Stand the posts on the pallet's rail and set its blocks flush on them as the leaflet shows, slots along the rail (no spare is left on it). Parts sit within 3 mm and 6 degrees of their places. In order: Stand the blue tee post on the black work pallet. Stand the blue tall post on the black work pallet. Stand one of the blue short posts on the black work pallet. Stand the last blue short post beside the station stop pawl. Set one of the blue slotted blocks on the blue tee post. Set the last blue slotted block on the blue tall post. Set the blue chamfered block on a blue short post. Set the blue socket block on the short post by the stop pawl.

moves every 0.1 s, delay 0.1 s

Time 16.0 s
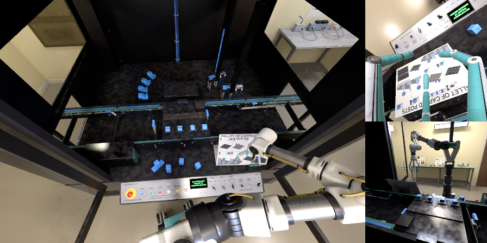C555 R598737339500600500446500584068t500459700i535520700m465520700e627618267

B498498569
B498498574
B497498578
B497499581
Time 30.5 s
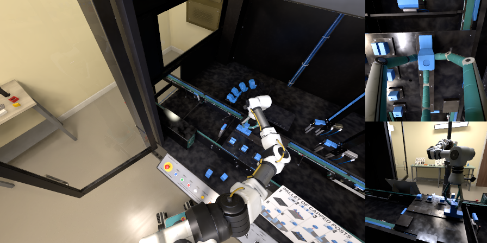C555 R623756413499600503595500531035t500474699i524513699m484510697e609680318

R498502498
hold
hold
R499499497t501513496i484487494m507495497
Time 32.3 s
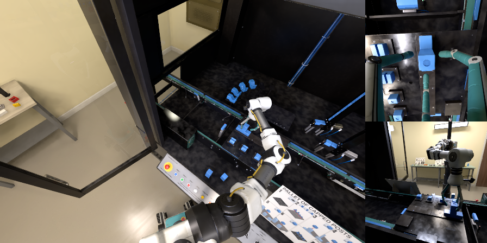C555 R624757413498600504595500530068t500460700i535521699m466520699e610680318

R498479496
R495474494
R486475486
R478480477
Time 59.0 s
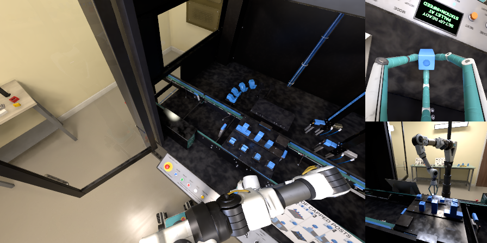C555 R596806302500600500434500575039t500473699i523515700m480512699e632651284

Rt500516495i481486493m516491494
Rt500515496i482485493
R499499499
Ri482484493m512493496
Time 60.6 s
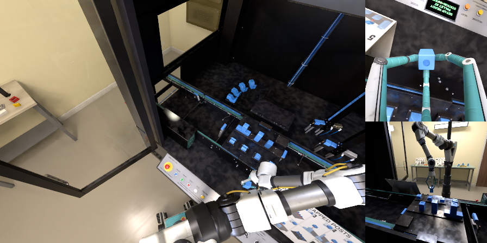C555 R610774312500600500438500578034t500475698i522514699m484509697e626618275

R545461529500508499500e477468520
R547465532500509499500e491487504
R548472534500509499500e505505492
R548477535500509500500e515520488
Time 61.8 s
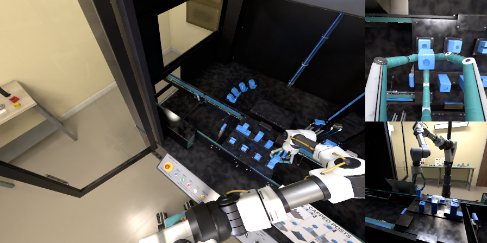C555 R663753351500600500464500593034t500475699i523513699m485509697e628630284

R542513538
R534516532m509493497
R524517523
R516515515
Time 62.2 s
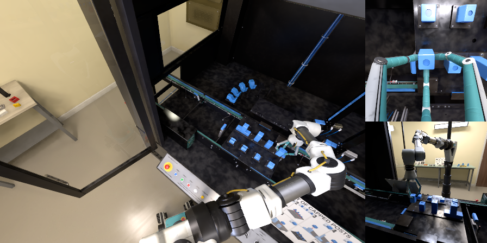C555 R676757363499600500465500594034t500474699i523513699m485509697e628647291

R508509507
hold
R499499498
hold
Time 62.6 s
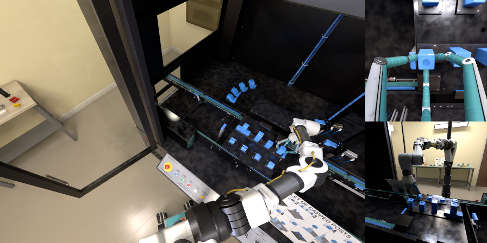C555 R680762367500600500465500594034t500474699i523513699m485509697e626659296

hold
R498500498500501500500i483482493m508494497
R499503499
R498505499500501501500
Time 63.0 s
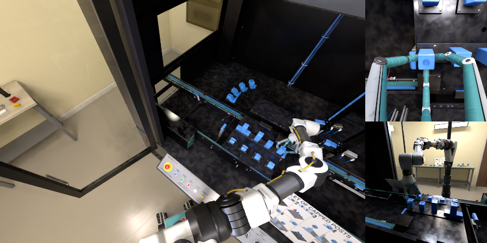C555 R681762368500600500465500594034t500474699i523513699m485509697e626659296

R498504498
R498503497
R498501496
R498500496
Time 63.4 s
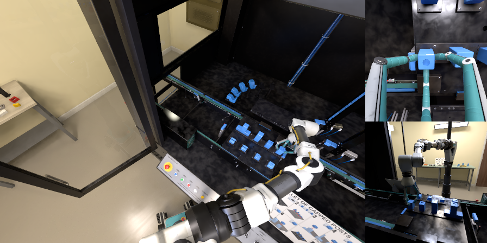C555 R681765368499600499466500594034t500474699i523513699m485509697e625664298

hold
Rt501514496i483483493m507494497
hold
hold
Rt500507498i491491497m503497499
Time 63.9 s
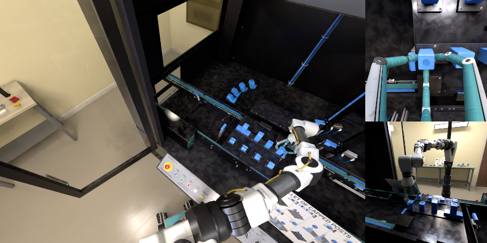C555 R681765368499600499466500594035t500473698i523513699m484509697e626664298

Rt500501500i500500501m500501500
Rt500499500i501501500m499501500
Rt500499500i501501500m499501500
Rt500498500i502500499m498501500
Rt500498500i502500500m498501500
Rt500491500i508504500m488506501
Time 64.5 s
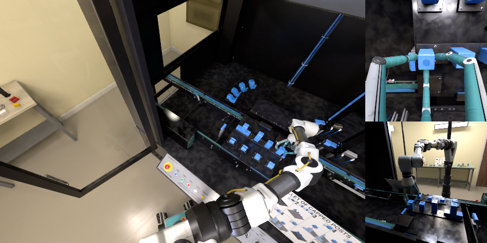C555 R681766368499600499466500594040t500471699i525515699m482511697e625664298

Rt500488501i509506501m485508502
Rt500492500i507504500m487507501
Rt500497501i503502500m493504501
hold
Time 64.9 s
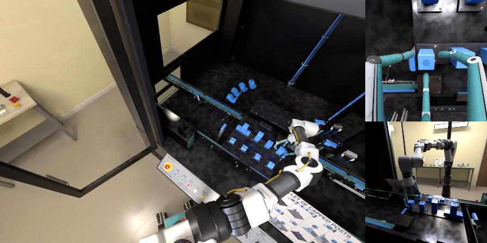C555 R681766368499600499466500594065t500460699i534520699m467519699e625664298

hold
R497493497
R497487497
R495477497
R491467497
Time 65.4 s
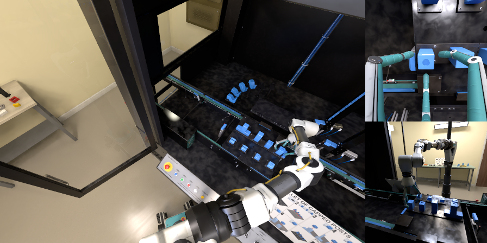C555 R681764368499600499466500594067t500460700i535520699m466520699e626663297

R479465499
R461469501
R444480502
R434490503
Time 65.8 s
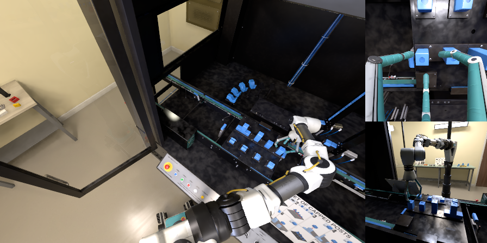C555 R675754368500600500466500594067t500460700i535520699m466520699e628651293

R431498505
R432501509
R434501513
R435501517
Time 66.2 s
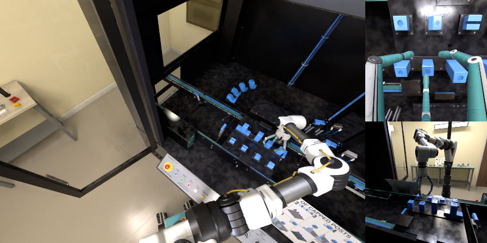C555 R653753371500600499466501594067t500460700i535520699m466520699e628641289

R435501519
R436501521501500500500
R436501523
R437500523
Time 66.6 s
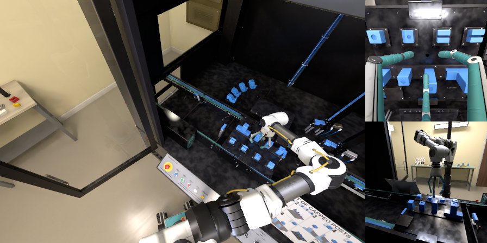C555 R632754377500600500466500594067t500460700i535520699m466520699e628645291

R437502523
R437504523
R442510521
R450517517
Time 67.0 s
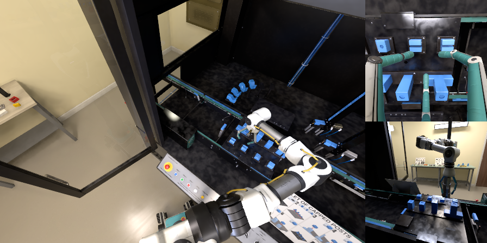C555 R608755387500600500466500594067t500460700i535520699m466520699e625663299

R464522511
R478523505
R489519500
hold
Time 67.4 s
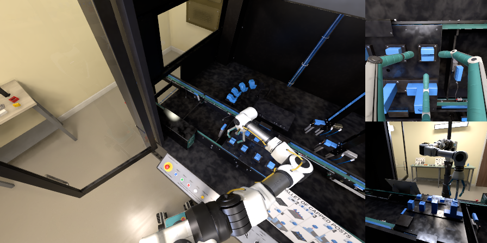C555 R597762391500600500466500594067t500460700i535520699m466520699e622673302

hold
hold
hold
hold
hold
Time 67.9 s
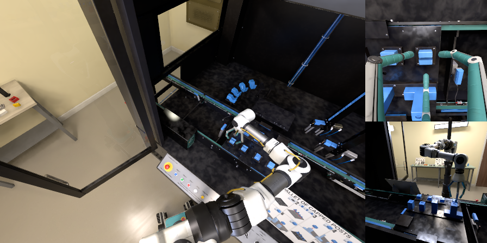C555 R596765391500600500466500594067t500460700i535520699m466520699e622674303

hold
R499498498
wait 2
R500508498500498500500t500506500i495497500m505497500
R501518499t500512500i490494500m510494500
R501523499500498500500t500513500i490494500m510494500
R500519499t500513500i490494500m511494500
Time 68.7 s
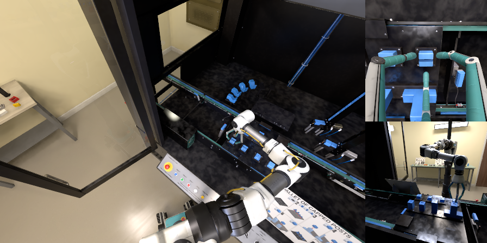C555 R597768391500600500464500593050t500469700i528516700m473516700e622675303

R500511498t500506500i491495500m509495500
Rt500500499i501500500m505498500
Rt500505498i497496498m502499499
Rt500511497i491492496m507496497
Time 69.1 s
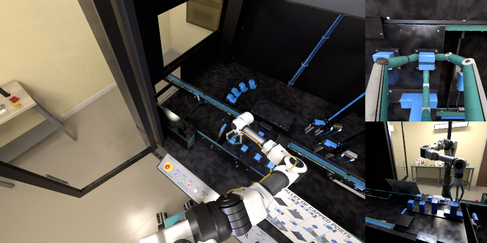C555 R597773390500600500464500593038t500474700i524516700m481511700e621678303

Rt500516496i483488495m513492495
Rt500513497i486490496m510494497
Ri487489496m509494497
R499498499
R499494499i487488496
R500489500
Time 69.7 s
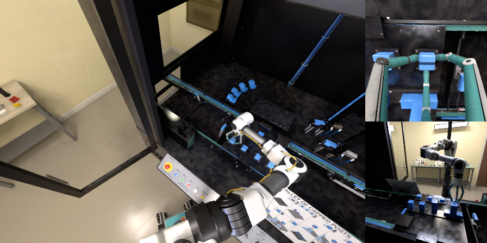C555 R597773390500600500464500593035t500476699i523516699m483511699e621678303

R501479501
R501470502
R502460503
R504452504
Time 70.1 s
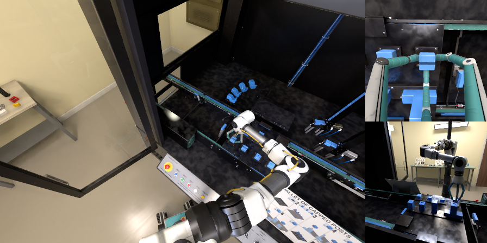C555 R597766391500600500464500593035t500476699i523516699m483511699e622675303

R510447508
R516447514
R525456522500501500500t500511497i488487496
R533467529
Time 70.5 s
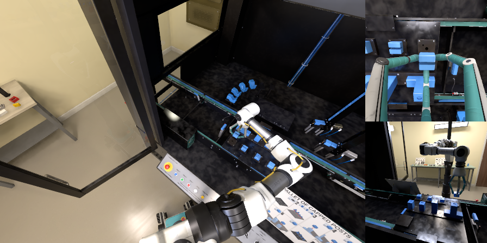C555 R600751394500600501464499593035t500476699i523516699m483511699e622671304

R539482534
R541492535
R538500532t500513497i485486495m510494497
R532505527t500515496i484485494m512493496
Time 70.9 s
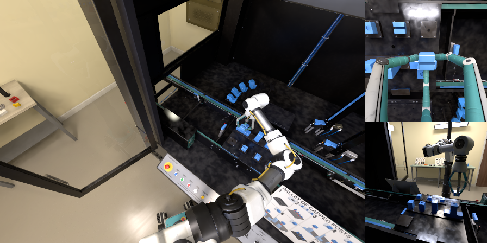C555 R613743405499600500465499594035t500476699i524515699m483510699e615677312

R523508520t500516496i482484494m513491496
R515508513
R507506507i482485494
Rt500514496i485487495m510493496
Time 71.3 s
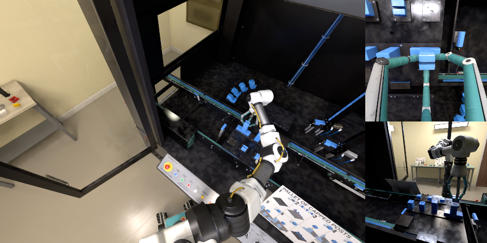C555 R622746414499600500465500594034t500476699i524515699m484510699e606680322

Rt500511497i488488496m507495497
Ri487488496
Rt500512497
hold
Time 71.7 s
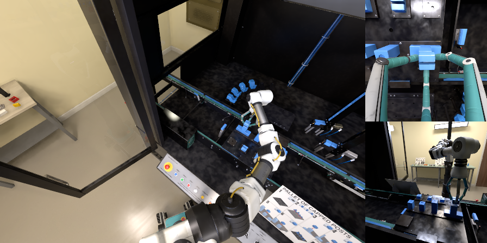C555 R623747415500600500465500594035t500476699i524515699m483510699e605680323

R500500497500501499500
R502502496500502499500
R503505496500502500500i486487495m506495498
R502506497
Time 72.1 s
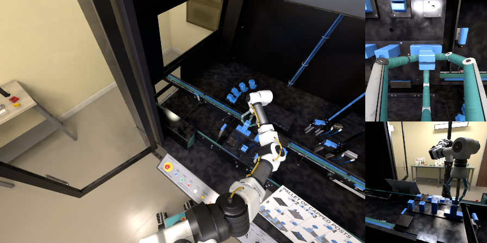C555 R624748414501600500466500594035t500476699i524515699m483510699e605680322

R500505498
R499504498
hold
hold
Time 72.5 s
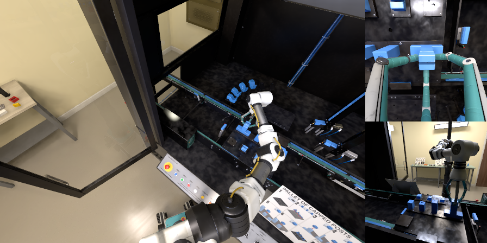C555 R624750414500600500466500594035t500476699i524515699m483510699e605681323

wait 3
R498499497
R498499496
hold
hold
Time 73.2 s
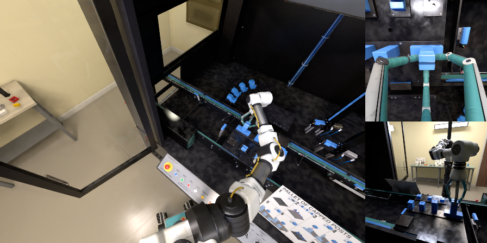C555 R624750414500600500466500594035t500476699i524515699m483510699e605681322

hold
Rt500509498i489490497m504496499
Rt500503499i496497499m501499499
Rt500499500i501500500m499500500
Rt500499500i501500500m499501500
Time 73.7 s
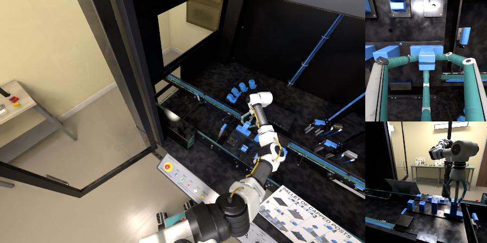C555 R624750414500600500466500594037t500475699i524516699m482511699e605681322

Rt500498500i502500500m499501500
Rt500498500i502501500m498501500
Rt500494500i505502500m494504500
Rt500490500i509505500m487507500
Rt500488500i510505500m486507501
Ri506502500
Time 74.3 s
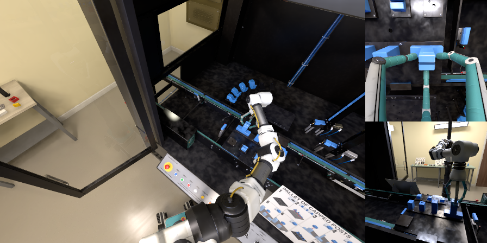C555 R624750414500600500466500594057t500465700i532520700m472517699e605681322

Ri501500500m496502500
Ri499499500
R499497498
R499490498
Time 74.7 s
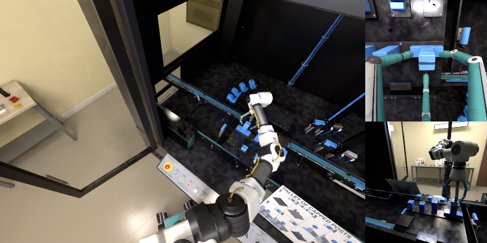C555 R624750414500600500466500594068t500459699i535521700m466520699e605681322

R498482496
R496473490
R493469481
R488477464e534483464
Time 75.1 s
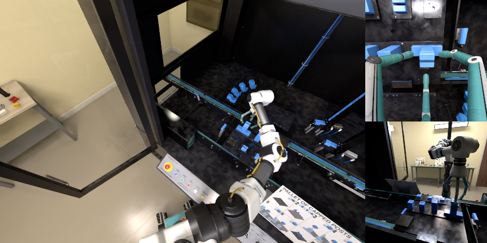C555 R623743412500600500466500594068t500459699i535520700m465520699e609679319

R484490449
R483507439
R485520436
R488531438
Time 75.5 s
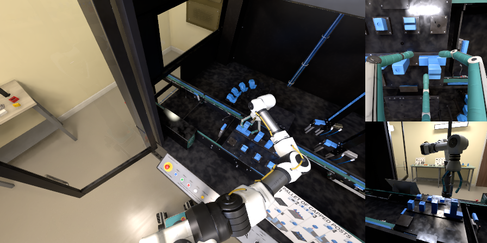C555 R619742398501600501466500594068t500459699i535520700m465520699e620671306

R491538442
R494540450
R496539460
R497534473
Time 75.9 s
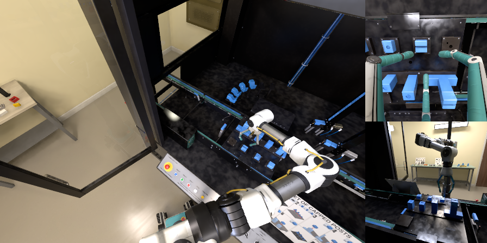C555 R616755380501600500466500594068t500459699i535520700m465520699e628650294

R498528484
R498518492500499500500
hold
hold
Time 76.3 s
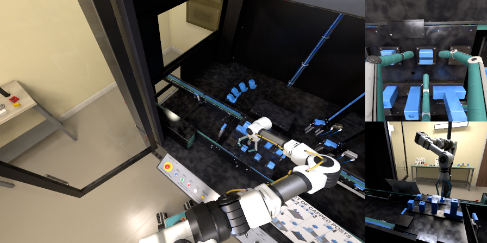C555 R616765374500600500466500594068t500459699i535520700m465520699e628648293

hold
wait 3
R500498500
hold
hold
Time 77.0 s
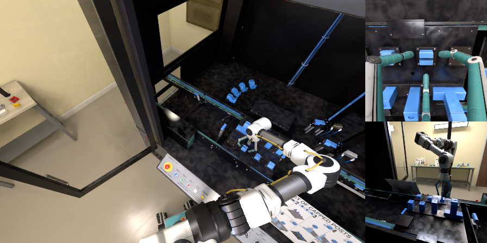C555 R616765375500600500466500594068t500459699i535520700m465520699e628648293

hold
hold
R499508499t500506500i495497500m505498500
R499518499500500501500t500511500i490494500m509495500
R500522499t500512500i490494500m510494500
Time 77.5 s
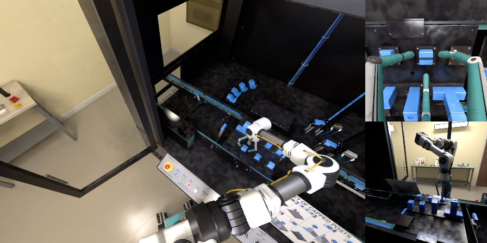C555 R616767375500600500466500594057t500465700i530518700m470518699e628650294

R500518499t500512500i489494500m510494500
R499511499t500511500i490494500m510494500
Rt500504499i495496498m504498499
Rt500507497i489491496m507496497
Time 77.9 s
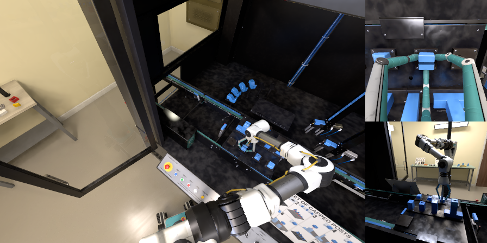C555 R616772375499600500466500594037t500475700i523515701m481511699e628654294

Rt500512495i484487493m512493495
Rm511494496
R499499498
Ri486487495
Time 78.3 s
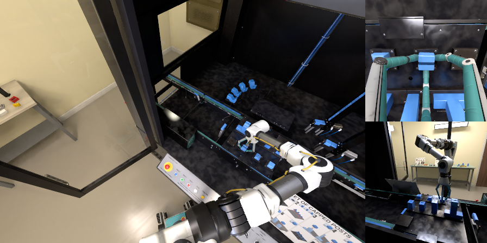C555 R616773375499600500466500594035t500475698i522515699m482510698e628654295

R499498498i486486495m510496497
R500494499
R500489499
R501479501
R502470502i486485494
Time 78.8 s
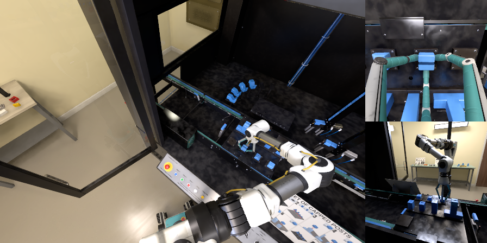C555 R616771375499600500466500594035t500475698i522515699m483510698e628652294

R504458503
R505450504
R512446508
R519448513i486485494m508496497
